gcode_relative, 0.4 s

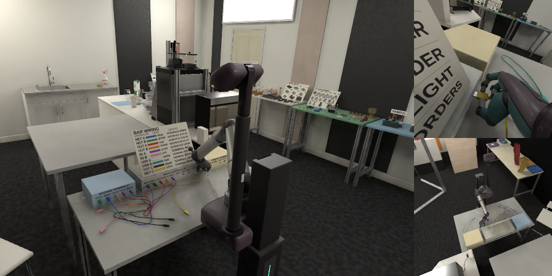R 659 -234 37, 38 0 -93, 4 -100 1, 3, tips 18 34 106, 24 60 109, 6 45 63, -10 44 56, -22 42 51. Base. Camera -657 796 901, 73 -59 -34, -62 -78 4

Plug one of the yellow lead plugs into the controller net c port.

G91 G1 X0.1 Y-0.4 Z-0.2 A0.0 B0.0 C0.0 S0.0
M100 (index) -0.1 -0.8 -1.2
